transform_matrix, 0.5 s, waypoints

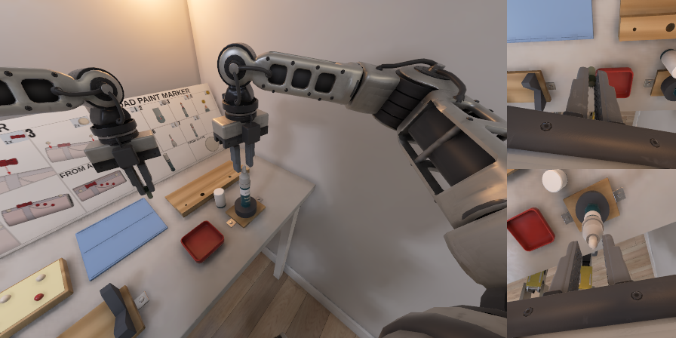R 445 -121 183, 0 0 -100, 30 -95 0, 26. L 474 108 153, -13 -3 -99, 20 -98 0, 9. Base. Head -20 38. Camera 121 -30 429, 74 -27 -62, -34 -94 0
right matrix: 0.954 0.298 -0.003 0.445 0.298 -0.954 -0.001 -0.121 -0.003 0.000 -1.000 0.183; gripper: 0.026
left matrix: 0.971 0.200 -0.132 0.474 0.198 -0.980 -0.030 0.108 -0.135 0.003 -0.991 0.153; gripper: 0.009
base: 0.000 0.000 0.000
head: -0.350 0.662

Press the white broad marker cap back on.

right matrix: 0.954 0.298 -0.003 0.485 0.298 -0.954 0.000 -0.061 -0.002 -0.001 -1.000 0.197; gripper: 0.060
left matrix: 0.971 0.200 -0.131 0.474 0.198 -0.980 -0.030 0.108 -0.135 0.003 -0.991 0.153; gripper: 0.000
